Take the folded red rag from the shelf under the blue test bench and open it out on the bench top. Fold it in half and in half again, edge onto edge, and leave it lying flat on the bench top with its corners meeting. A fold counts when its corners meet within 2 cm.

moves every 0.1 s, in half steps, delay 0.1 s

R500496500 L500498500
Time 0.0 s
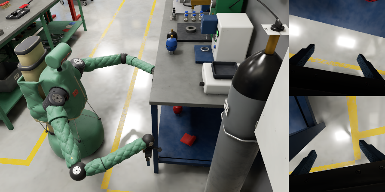C540 R488863500500600500488500401110e372821452 L510843679500600500487500401110e425802771

L506500489501506498500
L518506470504518495500
L533514450505530491500
L545520432506538487500
R497498501 L550524422507544485500
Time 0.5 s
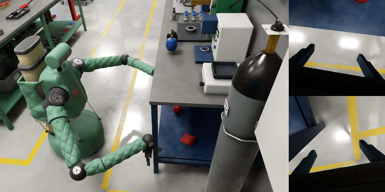C540 R488863500500600500488500401110e373821452 L515845671504600502473503404110e429803766

L551522420507546483500
R498496499 L550522422507546483500
L550522422507546483500e543504432
L550522422507546485500
R499496502 L552520418507546485500
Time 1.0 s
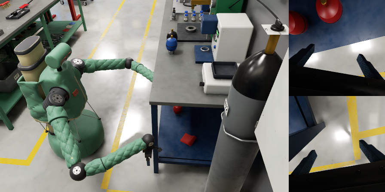C540 R488864500500600500488500401110e372821452 L528852651519598504438515423110e440805750

R499496502 L551522420507546485500
L551522420507546483500
L551522420507546483500
L552522418507546483500e528506427
L552522418507546485500e526504426
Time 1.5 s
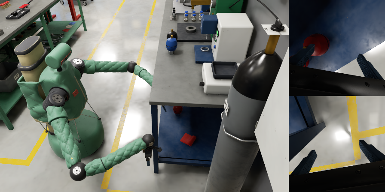C540 R488864500500600500488500401110e372821452 L542859629532595501415529456110e449806733

L549520421507544485500e523504428
L550522417507546485500e523506421
L549520419505546485500
L547520419505546485500
L548522417507546483500
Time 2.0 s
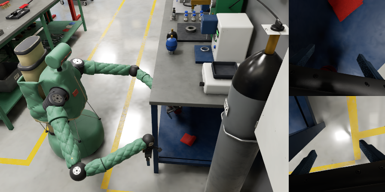C540 R488864500500600500488500401110e372821452 L555865608542590491409542495110e455805715

L550520415507546483500
L550520415507546485500
L542518427504540487500
L531514443504530489500
L519506468502518492500
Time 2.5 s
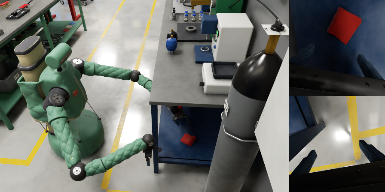C540 R488864500500600500488500401110e373821452 L567871588547586480420551531110e458806695

L508500488
L502496501498502499500e500502485
hold
hold
hold
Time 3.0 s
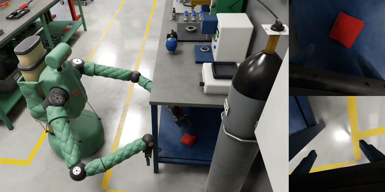C540 R488863500500600500487500401110e372821452 L569871585548585477423553536110e459806690

L497498501
hold
L497494501
L497494501
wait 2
L505514485500502500480
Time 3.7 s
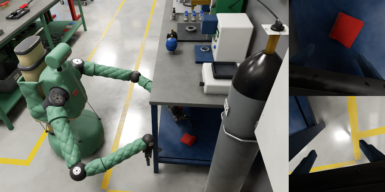C540 R488863500500600500488500401110e372821452 L569871585548585477423553536110e458806691

L510532468501502503460
L516552451503504503460
L522560444501504503460
R500496500 L517560453501502503460
L514552471502502501475
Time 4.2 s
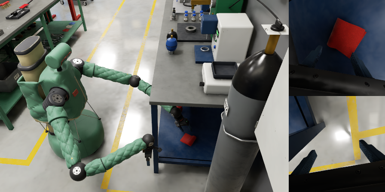C540 R488864500500600500488500401110e372821452 L572882576545586477423551539066e457810674

L509546484
R497496501 L506540494
L503530499
R499496502 L500522500
hold
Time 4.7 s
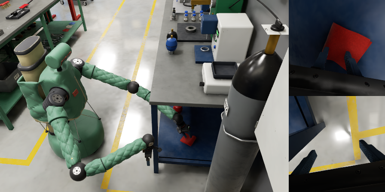C540 R488864500500600500487500401110e372821452 L575894571544587477423550540041e454814660

hold
L497500501
L497500501
hold
L495500503498498499500
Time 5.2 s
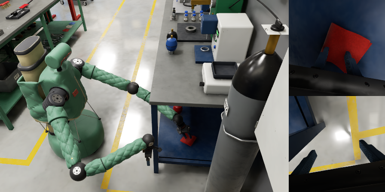C540 R488864500500600500488500401110e373821452 L575896571545587477423550540041e454815658

L486498504498494499500
L473498506500490500500
L456500507500484500500
L443498507500480500500
L438498509499476502500
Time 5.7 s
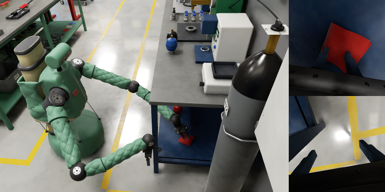C540 R488864500500600500488500401110e373821452 L569896572547586481420550533040e454816665

L438498509499476502500
L438498509500476500500
L436500509500476500500
L436500509500476500500
L438500509500476500500
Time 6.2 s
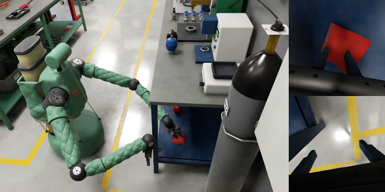C540 R488863500500600500488500401110e373821452 L553895574550586491415550515041e454819678

L449500507500480500500
L464500507499486502500
L478500503499492502500
hold
hold
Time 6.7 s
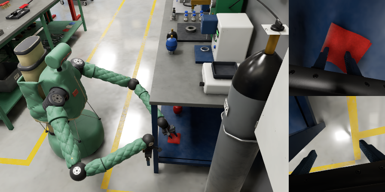C540 R488864500500600500488500401110e373821452 L544896576550587498414550504041e453822683

hold
L499484502493504510503
L503472505487510521507
L513468511480514529500
L520476515476518536503
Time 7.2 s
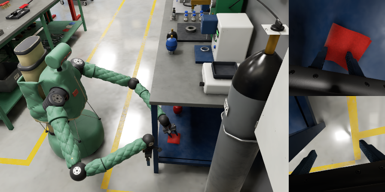C540 R488864500500600500488500401110e373821452 L544893576541591491409542506048e453822685

L525486519474520542500
L527492519474520542503
L527494519474520542500
L524498518475518538500
R498496499 L515514511481514527500
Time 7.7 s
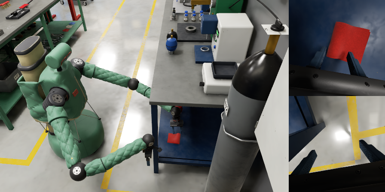C540 R488864500500600500488500401110e372821452 L552890581503594465402509516054e453821681

R498496499 L510530507489508515500
L503534503
L499526502500500500460
L497512501500500500460
R499496502 L500500500500500500460
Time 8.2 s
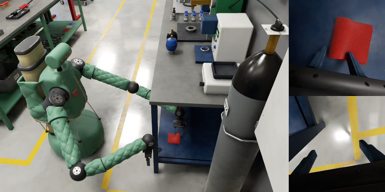C540 R488864500500600500488500401110e372821452 L554898582491591459402500521041e453821669

L499496502501500498490
L497498501501500498493
L497500501500500500493
L497496501500500500490
L499494502500500500495
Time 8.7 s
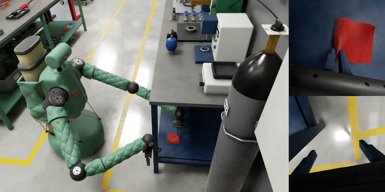C540 R488864500500600500488500401110e372821452 L554898582491591459402500521003e452821668

hold
R498496499 L498496499498500499490
hold
hold
hold
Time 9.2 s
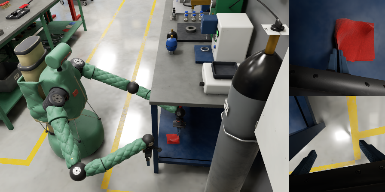C540 R488863500500600500488500401110e372821452 L554898582491590458402500521002e452822669

R478492503 L492470506
R456484507 L486440510
R432474510 L484410518
R423468511 L478394516
R419464510 L474390517504500499500e512472554
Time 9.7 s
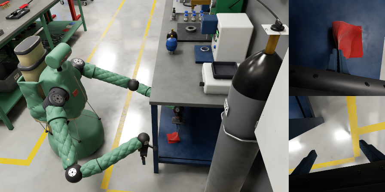C540 R478860501500600500488500401110e366820448 L551885584492591459402501521002e453821678

R420460512 L467394517511498499500e514464549
R427448518 L462394519520494498500e516454541
R443436526500498500500 L458396520528492497500
R464426533502492494500 L451402522533492496500
R480422538504484489500 L441408525533492496500
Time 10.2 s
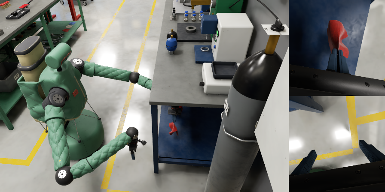C540 R460848506501600500489500401110e355814441 L542859589496596473401500517002e457811694

R493418542504480487500 L428420529528494497500
R501418542502480488500 L417436536524496497500
R507416544502482488500 L406452543517498499500e495486555
R509418543504482487500 L401466546510498501500e490492564
R510418541504482487500 L399474547508500501500e485500565
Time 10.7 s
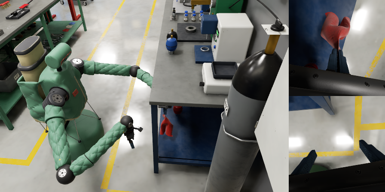C540 R460828516512599504505503400110e358810440 L522842598500600494401501513002e458801707

R509418543504482489500 L401472548508500501500
R511416545502482488500 L404462549506500500500
R511416544502484488500 L411448547506500500500
R509416543502484486500e541474511 L420432546503500497500
R509418545504482487500e535454503 L432420543501500496500e491450554
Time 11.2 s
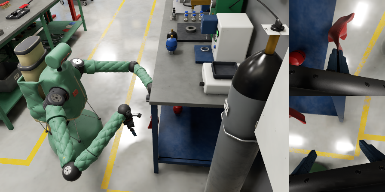C540 R463807527522597509521504402110e367807443 L498833609502600500401502513002e453800724

R509416545504482489500e538454506 L442410542499500496500e497424556
R509418543504482489500 L450406537500500494500e495424547
R509418543502482486500 L455402534498500493500e493418540
R509416545502482486500 L460398533497500495500e492422539
R508416547502482488500e550474522 L464394533499500496500e493426534
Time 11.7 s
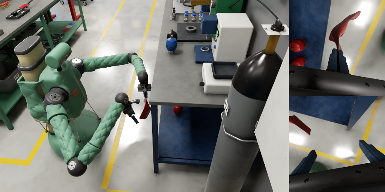C540 R465786538531594516537503407110e377797445 L484810619508600499401508513002e451782738

R509418545504484489500e538454512 L465396531500500494500e486416529
R509414543504484487500e536448514 L471390526500500494500e490412524
R505420542504484487500e538468519 L474394521499500496500e491430516
R507434538503484490500 L482412515499500497500e491438508
R506452527501490492500 L490434511499500497500e489438509
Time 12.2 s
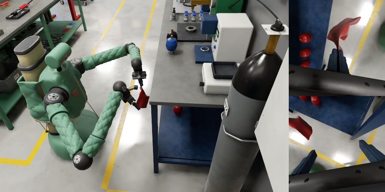C540 R467766549538589524551501414110e388787449 L477783626513599498402513513002e448760746

R501474515 L494464506e492460506
R498488506501498498500 L497486503e498488499
Le503508497
hold
L497498501
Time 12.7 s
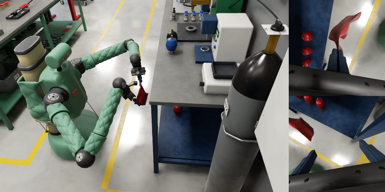C540 R468761552540588526554500416110e392784451 L476777627513599498402514512002e446751748

hold
hold
R497494501 L500496500
hold
hold
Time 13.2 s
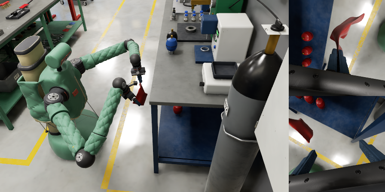C540 R468761552540588526554500416110e391784451 L476777627514599498402514512002e446751748

hold
hold
hold
R499492504 L499492502
R499484504e505494504 L499486502e503494497
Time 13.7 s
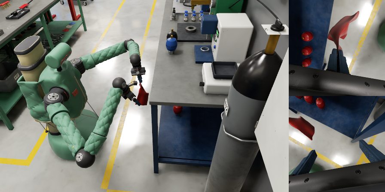C540 R468761552540588526554500416110e391784451 L476777627514599498402514513002e446751748

R497476501e503486503 L497478501e503484497
R498470499e499478502 L497470501e503476497
R497466501e501474503 L497466501e503474497
R499458502e503464503 L500458500e503466497
R497452501e503460503 L499454502e503462497
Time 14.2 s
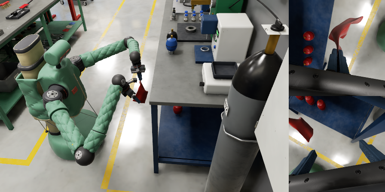C540 R468754552540588526554500416110e392779452 L476770626514599498402514512002e446745748

R497444501e505454504 L499444502e504456495
R497438501e507452504 L497440501e504454495
R499444502e507456504 L497444501e504456495
R499448502e505458504 L497448501e504460495
R499454502e503460503 L499452502e503462497
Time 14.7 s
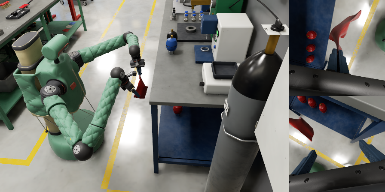C540 R468739552540588526554500416110e392764452 L476755626514599498402514512002e446730748

R497452501e503460503 L499452502e503462497
R497454501e503464503 L497456501e503464497
R497452501e503460503 L497452501e504462495
R499454502e503462503 L497454501e503462497
R499452502e503460503 L499452502e503460497
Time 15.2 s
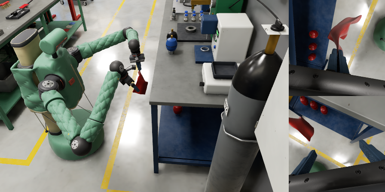C540 R468729552540588526554500416110e392754452 L476745626514599498402514512002e446721748

R497452503e503460503 L499452502e503460497
R497448503e503456503 L499448502e504458495
R497452501e503460503 L497454501e503462497
R499454502e503462503 L497456501e503464497
R499454502e503462503 L497454501e503462497
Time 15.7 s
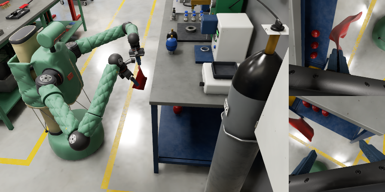C540 R468717552540588526554500416110e392742452 L476733626514599498402514512002e446709748

R499450502e505458504 L499450502e504460495
R497450501e505460504 L497450501e504460495
R497454501e503464503 L497456501e504466495
R497456501e503464503 L497458501e503466497
R499456502e503464503 L499456502e503464497
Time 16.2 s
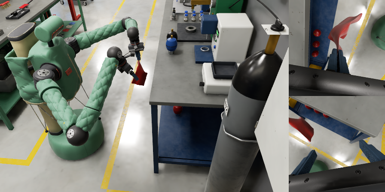C540 R468705552540588526554500416110e392731452 L476722626514599498402514512002e446698748

R497454503e505464504 L499454504e503462497
R497454503e505462504 L499454502e503462497
R497458501e503466503 L497458501e504468495
R499460502e503468503 L497460501e504470495
R499456502e505464504 L497456501e504466495
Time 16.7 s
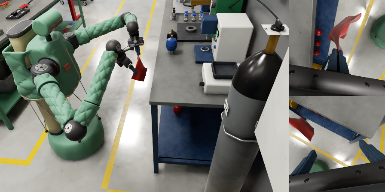C540 R468695552540588526554500416110e392720452 L476711626514599498402514512002e446687748

R497460503e503468503 L497462501e503470497
R497460501e503470503 L497462503e504470495
R497460501e505468504 L499460504e505468497
R499454502e505464504 L499454502e504462495
R497456503e505464504 L497454501e504464495
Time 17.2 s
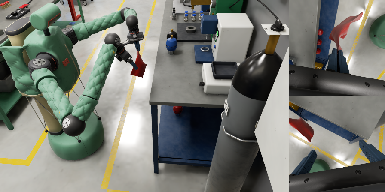C540 R468685552540588526554500416110e392710452 L476701626514599498402514513002e446677748

R497458503e505466504 L497458501e504468495
R497460501e505470504 L497462501e504472495
R499464502e504472506 L499464502e504474495
R499462502e504470506 L499462502e504470495
R497460503e503466503 L497460503e503466497
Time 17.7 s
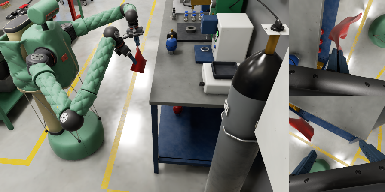C540 R468676552540588526554500416110e392700452 L476691626514599498402514512002e446667748

R497460503e503466503 L497462503e503468497
R497468503e501472503 L497470503e503474497
R497476501e501482503 L497478501e504482495
R497486501e504494506 L499486502
Re506500506 L499492502
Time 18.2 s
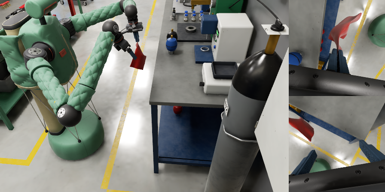C540 R468668552540588526554500416110e391692451 L476684626514599498402514513002e446658748

hold
hold
hold
hold
hold
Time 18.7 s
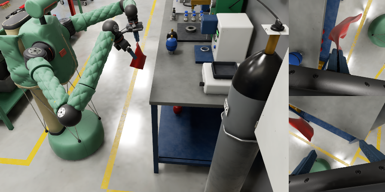C540 R468668552540588526554500416110e391691451 L476684626514599498402514513002e446658748

hold
hold
hold
hold
hold
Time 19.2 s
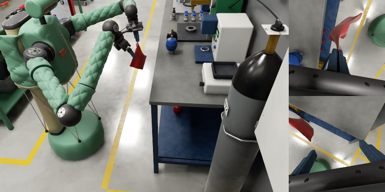C540 R468668552540588526554500416110e391691451 L476684626514599498402514512002e446658748

R507494504501498498496 L506484494500484500500
R518490508504496495491 L515470486501466504500
R528488511506492494500 L524456478502450507500e514444456
R532486512509490492494 L529448474501442509500e510422451
R534484513509490490500 L530440472501436509500e504408449
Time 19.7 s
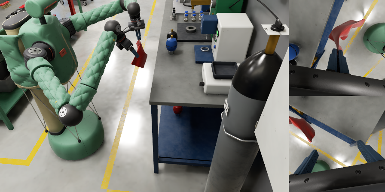C540 R473667553541586530558501418095e393692452 L480678623510599502401510487002e448652743

R533484515507492490494 L530444472501434509500e508428444
R534484517507492490500 L533442471501434509500e511446440
R537486516509490490494 L533448471501436509500e509452440
R537486514509490490500 L534450471501436509500e506452441
R535482515507490490494 L535448469501434509500
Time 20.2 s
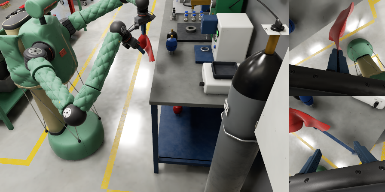C540 R482664556545580540565502424083e396695455 L489665615498600507424503435002e448633730

R533482515508492488500 L535452469501434509500
R533484515509492490494 L540456469501434509500
R534486513509492490500 L543458465499436510500e513484435
R535484515507490490494 L545460464499436510500e514486431
R535484515507490490500 L548460463498436512500e514492431
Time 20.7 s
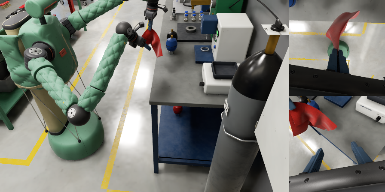C540 R492660559548572550571502429065e400698459 L500653606486599503474499404002e450624716

R533482515509490490494 L550466463498436512500e514496429
R533484515509490490500 L552468462498436512500e511494428
R533484515507492490494 L554468463499436510500
R535484515507492490500 L555466461499436510500
R531484516509492490497 L551470464499438510500
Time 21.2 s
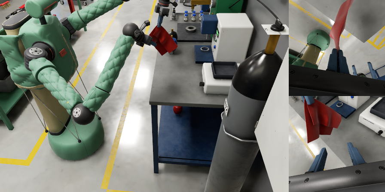C540 R501657562549564559576501436053e404701464 L514645595476597491530499405002e452620701

R527486513507492492500 L544476468498448508500
R518488508504494493500 L532482479498462506500
R508492507 L516488490499478504500
L503492499
hold
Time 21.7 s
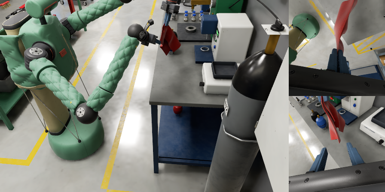C540 R507655564549559564580500440050e407703467 L523641589475595481562501421002e453619690

hold
hold
hold
L497498503
R499496504 L496498505
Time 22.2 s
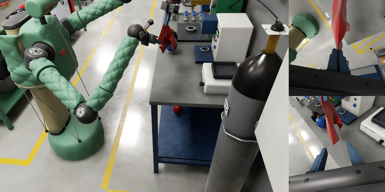C540 R507655564549559564580500440050e407704467 L523641589475595481561501421002e453619690

hold
hold
hold
hold
hold
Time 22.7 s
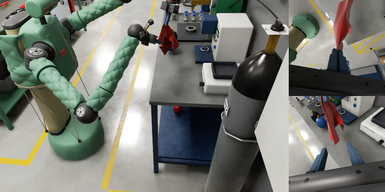C540 R507655565549559564580500440050e407703467 L523641589475595481561501421002e453619691

hold
hold
hold
hold
hold
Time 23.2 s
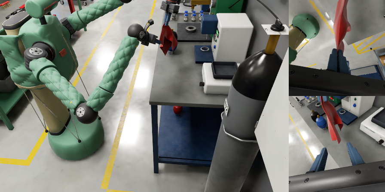C540 R507655564549559564580500440050e407703467 L523641589475595481561501421002e453619691

hold
hold
hold
hold
hold
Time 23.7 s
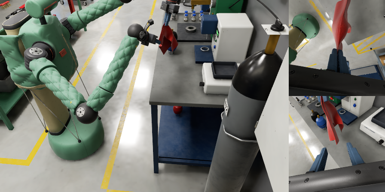C540 R507655564549559564580500440050e407703467 L523641589475595481561501421002e453619691

hold
hold
hold
hold
hold
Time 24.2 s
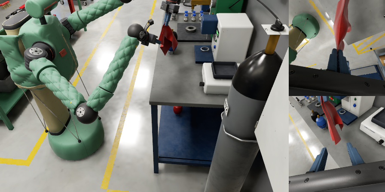C540 R507655564549559564580500440050e407703467 L523641589475595481561501421002e453619691

hold
hold
hold
hold
hold
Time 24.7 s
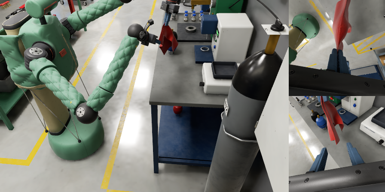C540 R507655564549559564580500440050e407703467 L523641589475595481561501421002e453619691

hold
hold
hold
hold
hold
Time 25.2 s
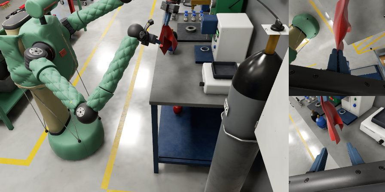C540 R507655564549559564580500440050e407703467 L523641589475595481561501421002e453619691

hold
hold
hold
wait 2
R504492514494500504496
R513490525491500510500
